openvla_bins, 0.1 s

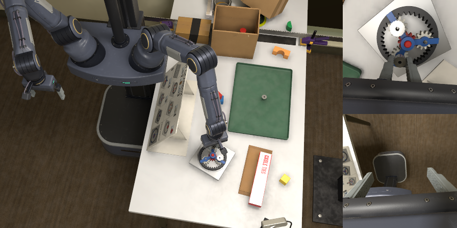R -485 -75 1570, 4 44 90, -99 -10 9, 110. L 192 149 1844, 4 44 90, -95 29 -10, 23. Base. Camera 1792, -4 -44 -90

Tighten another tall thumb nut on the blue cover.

128 128 128 128 128 128 255 128 128 128 130 146 165 0 128 128 128
